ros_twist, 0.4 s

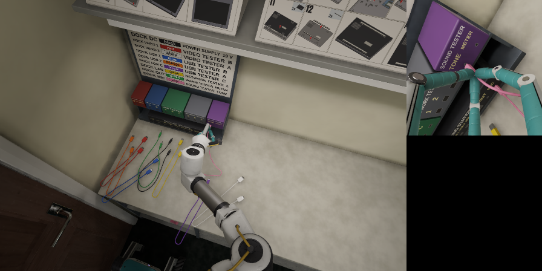R 801 -168 159, 79 4 -61, -61 -1 -79, 1, tips 0 -7 199, 6 4 201, -6 4 200. Base. Camera 300 -313 1097, 44 15 -88, 34 -94 1

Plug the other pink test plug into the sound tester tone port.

twist: {linear: {x: 0.017, y: -0.002, z: 0.004}, angular: {x: 0.03, y: 0.00, z: 0.00}}
gripper: {position: 0.000}
thumb: {thumb_x: 0.000, thumb_y: 0.013, thumb_z: -0.005}
index: {index_x: -0.012, index_y: -0.007, index_z: -0.007}
middle: {middle_x: 0.014, middle_y: -0.007, middle_z: -0.007}
cmd_vel: {linear: {x: 0.000, y: 0.000}, angular: {z: 0.000}}
